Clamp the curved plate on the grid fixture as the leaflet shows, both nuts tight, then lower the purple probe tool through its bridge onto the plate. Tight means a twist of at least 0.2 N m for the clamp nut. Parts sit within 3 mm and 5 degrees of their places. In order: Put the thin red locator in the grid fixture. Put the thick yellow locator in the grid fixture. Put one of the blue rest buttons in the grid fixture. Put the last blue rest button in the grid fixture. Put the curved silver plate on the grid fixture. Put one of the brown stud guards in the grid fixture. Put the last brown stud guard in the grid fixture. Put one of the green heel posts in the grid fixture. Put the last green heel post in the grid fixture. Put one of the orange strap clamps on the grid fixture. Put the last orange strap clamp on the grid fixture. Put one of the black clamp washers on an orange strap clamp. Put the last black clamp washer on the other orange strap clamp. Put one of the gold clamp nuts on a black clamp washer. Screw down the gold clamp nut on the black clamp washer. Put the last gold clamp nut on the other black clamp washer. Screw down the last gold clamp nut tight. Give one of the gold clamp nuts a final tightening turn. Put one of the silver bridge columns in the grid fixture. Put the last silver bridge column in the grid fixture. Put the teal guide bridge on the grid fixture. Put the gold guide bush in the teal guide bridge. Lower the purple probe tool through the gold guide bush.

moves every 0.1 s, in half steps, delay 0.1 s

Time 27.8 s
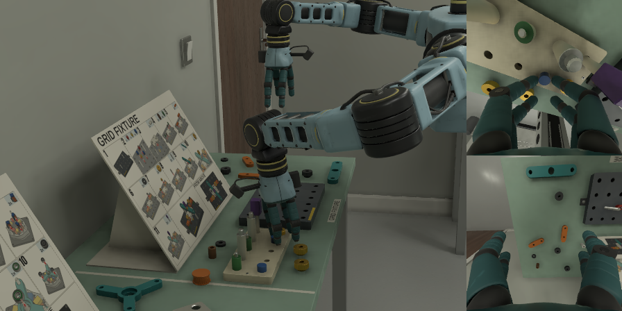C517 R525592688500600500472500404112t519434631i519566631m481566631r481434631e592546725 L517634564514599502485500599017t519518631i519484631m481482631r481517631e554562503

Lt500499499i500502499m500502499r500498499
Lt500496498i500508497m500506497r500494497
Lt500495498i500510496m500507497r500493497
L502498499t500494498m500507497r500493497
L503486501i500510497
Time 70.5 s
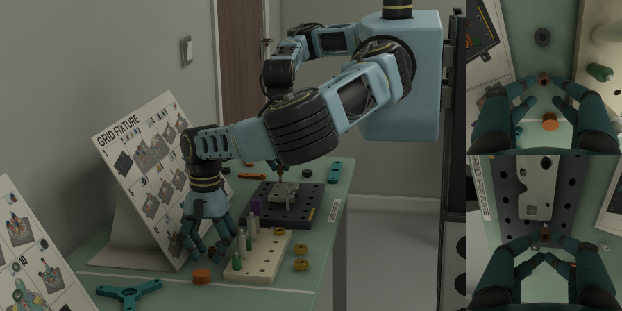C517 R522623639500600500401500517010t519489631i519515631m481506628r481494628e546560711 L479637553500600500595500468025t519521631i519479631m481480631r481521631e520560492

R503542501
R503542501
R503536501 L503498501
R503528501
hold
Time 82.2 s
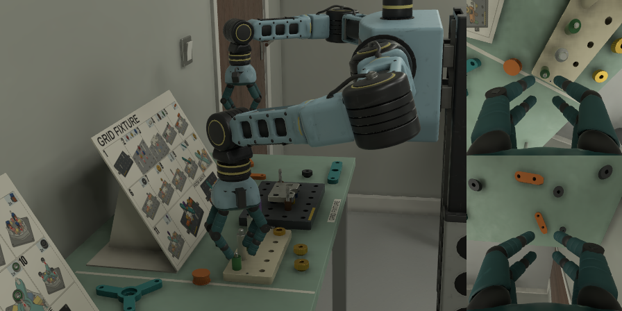C517 R500605704500600500401500517027t519479631i519522631m481521631r481479631e573552727 L493625531500600500597500525027t519522631i519479631m481480631r481521631e546551479

L503498501
hold
hold
L502502499500498500500
L504508498
L504522498
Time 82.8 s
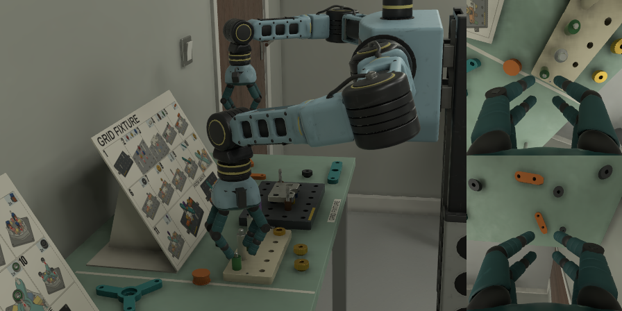C517 R500605704500600500401500517027t519479631i519522631m481521631r481479631e573552727 L493625532500600500597500525027t519522631i519479631m481480631r481521631e546551479

L504532500
L503534501
L502528499
L502518499
hold
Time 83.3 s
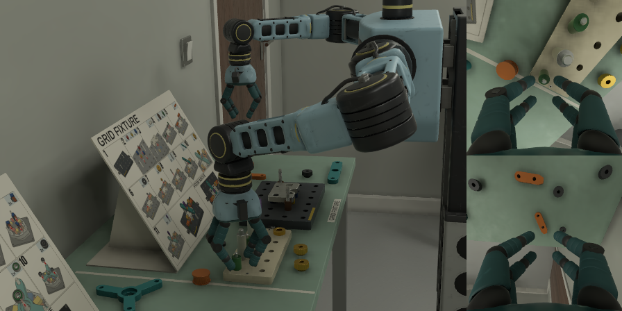C517 R500605704500600500401500517027t519479631i519522631m481521631r481479631e573552727 L494631531501600500597500526027t519522631i519479631m481480631r481521631e545552480

hold
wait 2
L500502500t500494500i500505500m500505500r500496500
hold
Lt500494500i500505500m500505500r500496500
Lt500495500i500505500m500505500r500496500
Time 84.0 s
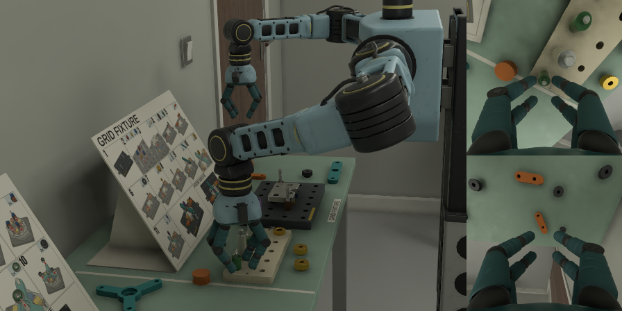C517 R500605704500600500401500517027t519479631i519522631m481521631r481479631e573552727 L494632532500600500597500526019t519517631i519482631m481483631r481519631e544552480

L503500501t500499500i500504500r500496500
Lt500498499i500501499m500501500r500498500
Lt500495498i500506497m500504498r500496498
L502498499t500492497i500511496m500509496r500492497
L502486499t500490496i500514494m500511495r500489495
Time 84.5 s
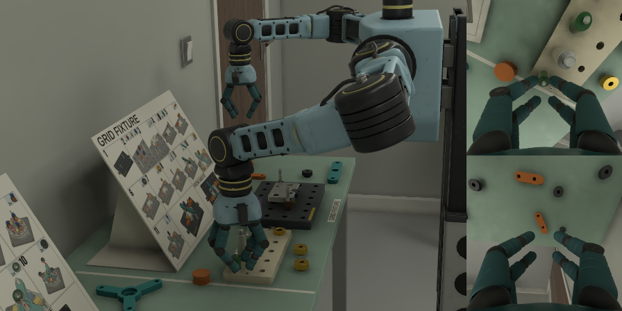C517 R500605704500600500401500517027t519479631i519522631m481521631r481479631e573552727 L494632532500600500597500526014t519514631i519484631m481488630r481513630e544552480

L502472499i500514495r500492497e511502495
L501450502t500491497i500514495e515500495
L501432506e513500496
L498404523500504500500
L498386546500508500500
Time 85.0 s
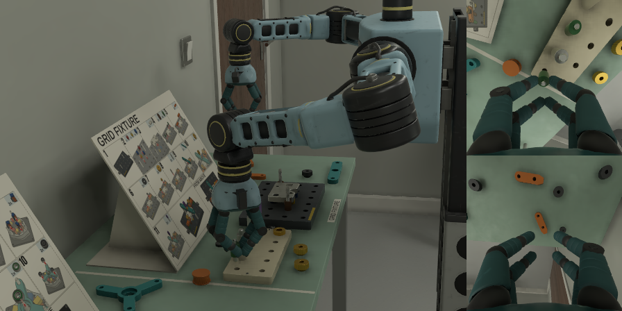C517 R500605704500600500401500517027t519479631i519522631m481521631r481479631e573553727 L493624532500600500597500526013t519513631i519484631m481494627r481507628e546552479

L497386581500514500500
L502400615500518500500
L514432640499522498500e371502551
L529464652499524498500
L550496654501526497500e366502580
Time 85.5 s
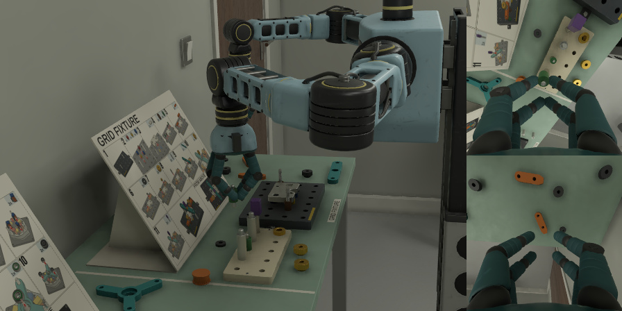C517 R500605704500600500401500517027t519479631i519522631m481521631r481479631e573552727 L494604552500600499599500515013t519513631i519484631m481494627r481507628e533553483

L568522649502528499500e377506590
L586544636502528499500e390516600
L596560620502526499500e405528602
L597574600502522499500e423540597
L588580577503518501500e442546588
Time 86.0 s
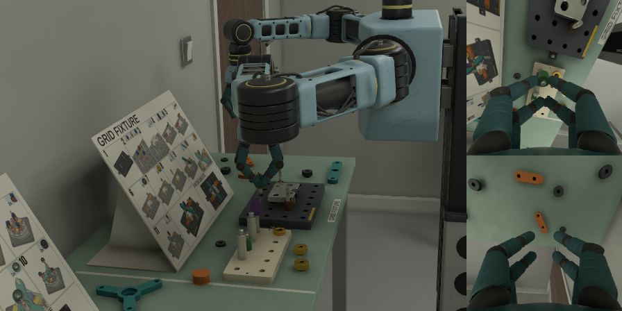C517 R500605704500600500401500517027t519479631i519522631m481521631r481479631e573552727 L508611580500600498600500496013t519513631i519484631m481494627r481507628e508555502

L566574550504514500500
L544564527
L524546513
L511532504
L504520500
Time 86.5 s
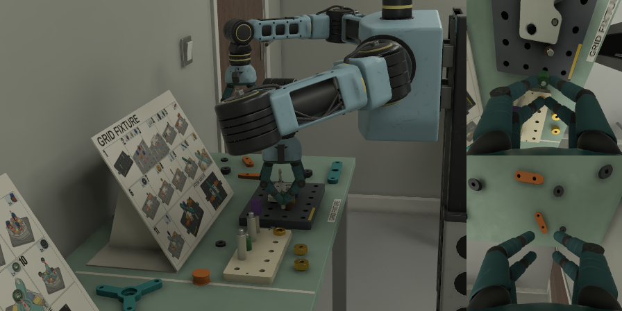C517 R500605704500600500401500517027t519479631i519522631m481521631r481479631e573552727 L519624589500600500599500489013t519513631i519484631m481494627r481507628e501563515

L502512499500500500500
L502506499
hold
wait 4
L503502496
L503506496
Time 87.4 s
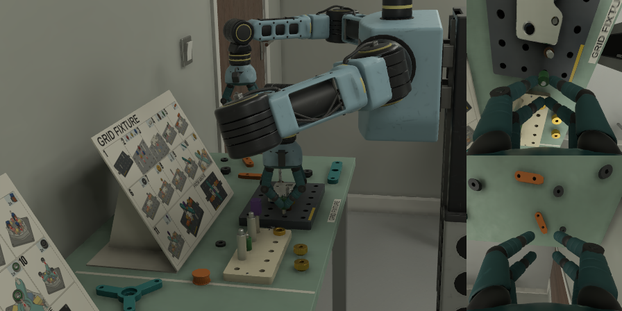C517 R500605704500600500401500517027t519479631i519522631m481521631r481479631e573552727 L519626589500600500599500489013t519513631i519484631m481494627r481507628e501564515

L505510496
L503514496
L501512497
L502510499
L502506499
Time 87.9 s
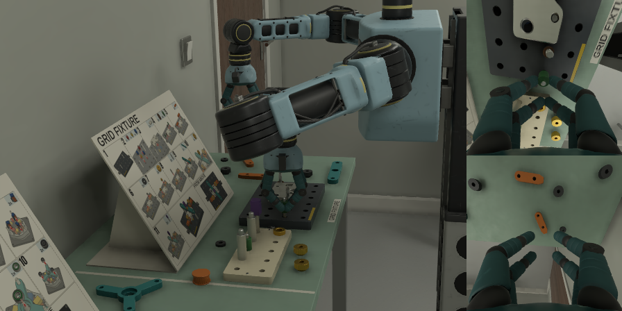C517 R500605704500600500401500517027t519479631i519522631m481521631r481479631e573552727 L519628588500600500599500489013t519513631i519484631m481494627r481507628e501565515

hold
hold
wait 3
L502504499
L502508499
L502510499
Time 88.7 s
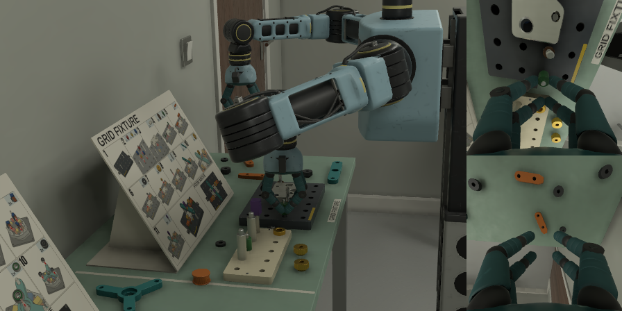C517 R500605704500600500401500517027t519479631i519522631m481521631r481479631e573552727 L519629589500600500599500489013t519513631i519484631m481494627r481507628e501566515

L501510497
hold
hold
hold
L502500499t500494498i500511496m500503499r500497499
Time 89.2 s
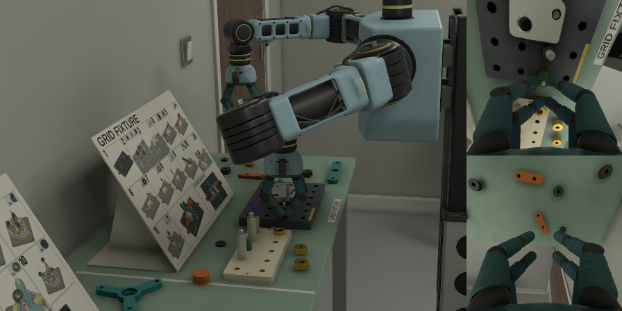C517 R500605704500600500401500517027t519479631i519522631m481521631r481479631e573552727 L519631589500600500599500489013t519513631i519485631m481494627r481507628e501566515

L502498499t500498500i500504499m500501500r500499500
Lt500501500i500499500m500499500r500501500
L502494499t500503500i500497500m500497500r500503500
L502482499t500505500i500495500m500495500r500505500
L501466497t500507500i500494500m500490502r500508502
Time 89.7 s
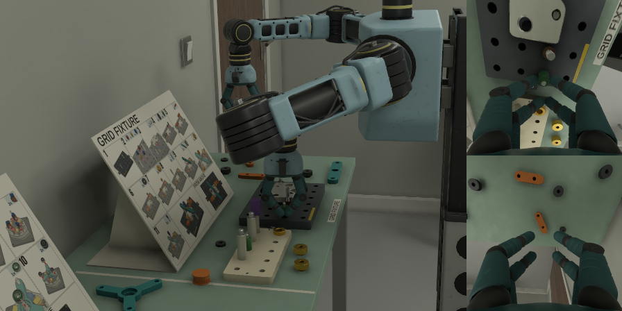C517 R500605704500600500401500517027t519479631i519522631m481521631r481479631e573552727 L519631589500600500599500489017t519515631i519483631m481493628r481509628e501566515

L496446495500498500500t500504500i500497500m500490503r500509503
L485428492500492500500m500491502r500508502
L456412479500474500500
L430404461500454500500m500496501
L410414433500430500500
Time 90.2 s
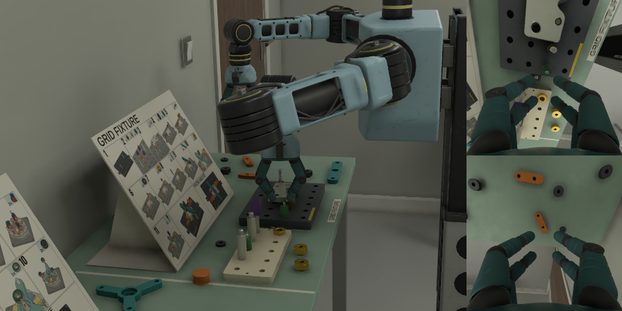C517 R500605704500600500401500517027t519479631i519522631m481521631r481479631e573552727 L516620588500600500600500494027t519521631i519478631m481481630r481519631e502561513

L409434404500412500500
L429470376500402500500
L458504358498402501500
L488544366497414499500
L508568387497434499500
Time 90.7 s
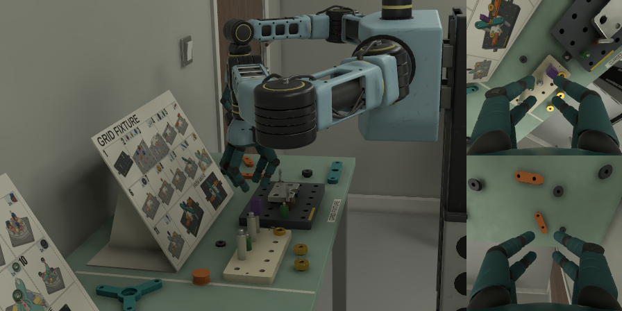C517 R500605704500600500401500517027t519479631i519522631m481521631r481479631e573552727 L500609569500600501587499549027t519521631i519478631m481479631r481520631e517555493

L514576427498458501500
L511568459498478501500
L507550483498490501500
L504532494
L503520496
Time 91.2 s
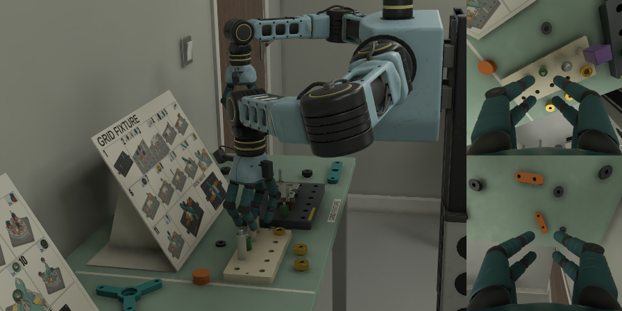C517 R500605704500600500401500517027t519479631i519522631m481521631r481479631e573552727 L501622554501600500568499573027t519521631i519478631m481479631r481520631e532555484

L502512499
hold
hold
hold
hold
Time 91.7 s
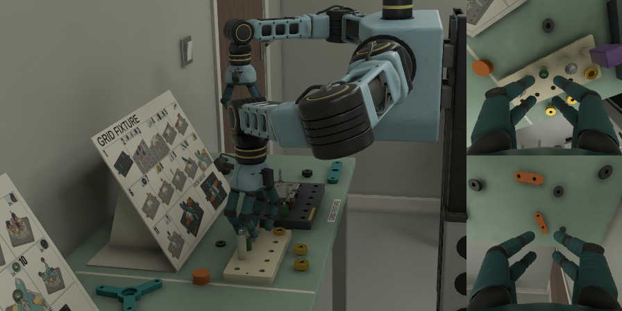C517 R500605704500600500401500517027t519479631i519522631m481521631r481479631e573552727 L501625553501600500567500574027t519521631i519478631m481479631r481520631e531556484

hold
L502502499
L501506497501500502500
L501520497
L504534498
L504536498
L502530499
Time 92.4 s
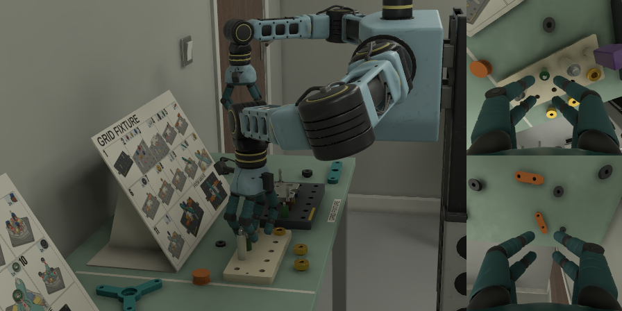C517 R500605704500600500401500517027t519479631i519522631m481521631r481479631e573552727 L501628553500600500567500574027t519521631i519478631m481479631r481520631e531556484

L502518499
hold
hold
hold
hold
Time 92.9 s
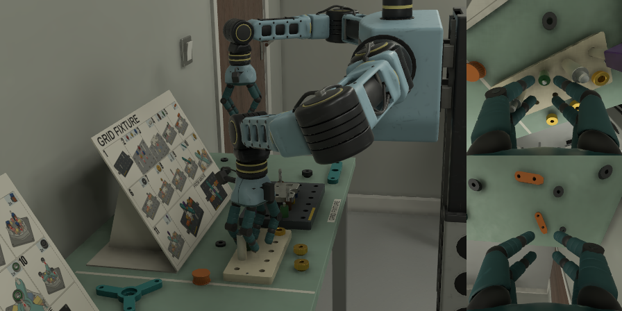C517 R500605704500600500401500517027t519479631i519522631m481521631r481479631e573552727 L502632553500600500567500574027t519521631i519478631m481479631r481520631e531557485

R504516500500492500500t500497500i500502500m500503500r500497500 L502500499t500494500i500505500m500505500r500496501
R506538499500484500500 L502502499
R511570499500470500500 Lt500494500i500505500m500505500r500496500
R513594500500462500500 Lt500496500i500505500m500505500r500495500
R514604502500458500500 Lt500497499i500504499m500503499r500496499
R514600502500458500500 Lt500495497i500508497m500507497r500492497
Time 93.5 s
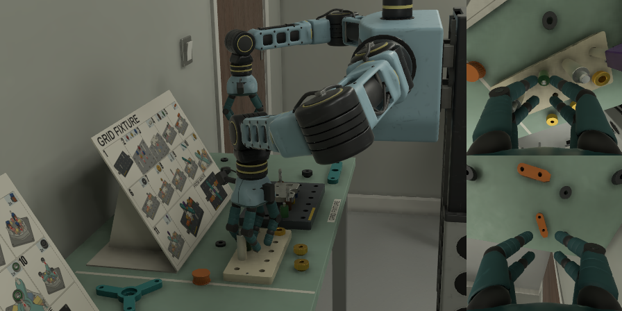C517 R501614704501600500400501503032t519476631i519524631m481524631r481476631e574555727 L502632553500600500567500574015t519515632i519483631m481485631r481516631e531557485

R512582501498468501500e499518498 Lt500492496i500513494m500510495r500489495
R508560498499478503500e497508499 L503498501m500509496
R506540499e497504499 L503486501t500492497i500513495m500507497r500493497
R504524498501494502500 L503472501m500504499
R503514501 L501452502
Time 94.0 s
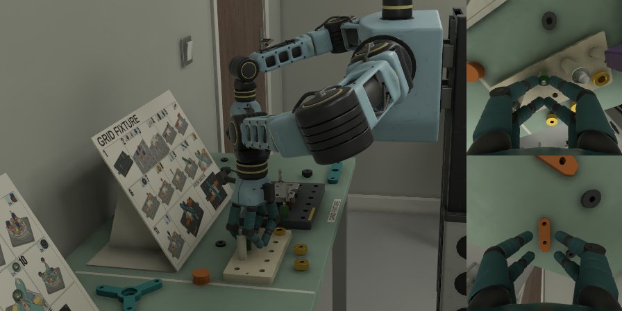C517 R502631704500600500402500482032t519476631i519524631m481524631r481476631e574558727 L502632553500600500567500574013t519514630i519485631m481493627r481506628e531558485

R502508499 L501436506500498500500t500493498i500510497m500502500r500498500
L498410523500492500500t500496499i500506498m500498501r500502501
R502502499 L496390546500484500500t500495498i500508497m500499500r500501500e453484523
L495384578500474500500t500494498i500510496m500501499r500499499e415482550
L496392606499464498500t500493498i500511496m500503499r500497499
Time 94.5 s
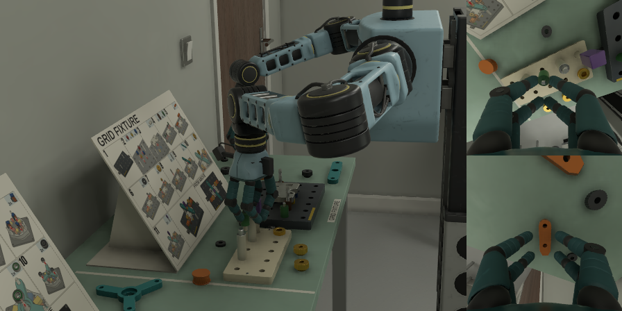C517 R503633704500600500402500481032t519476631i519524631m481524631r481476631e573559726 L501617556499600501564500576013t519514631i519484631m481492628r481508628e530555485

L500410629499456498500t500492497i500513495m500504498r500496498
L505428644499450498500m500504498r500495498
L513448656500446500500
L522464660500444500500
L534478661500442500500e417482669
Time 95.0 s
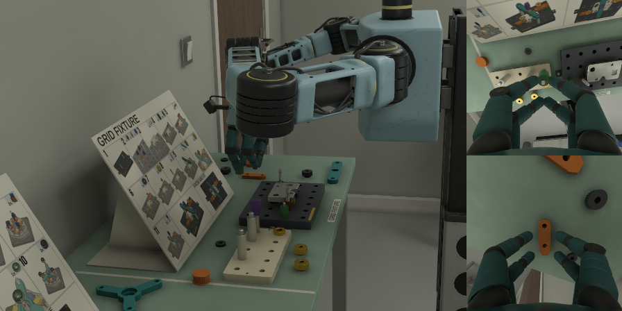C517 R502633704500600500402500481032t519476631i519524631m481524631r481476631e573559726 L501599582500600499539501592013t519513630i519484631m481493628r481506628e505552506

L542492660503442501500e440482669
L552506657503440501500
L559520654503442501500
L567532648503442501500
L571546641503444501500
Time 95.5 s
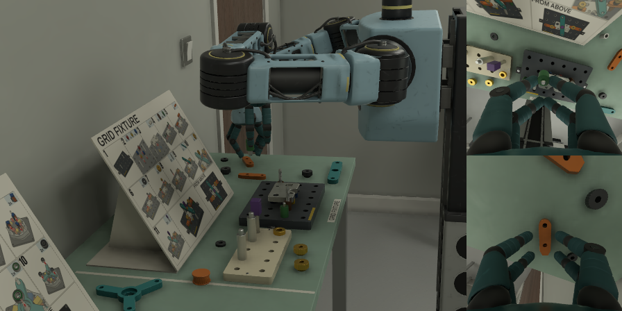C517 R503633705500600500402500481032t519476631i519524631m481524631r481476631e574559726 L509598614500600498498502600013t519513630i519484631m481493628r481506628e492549541

L574562631503448501500
L574578617503452501500
L566592595505460502500
L552596570505468502500
L533586542
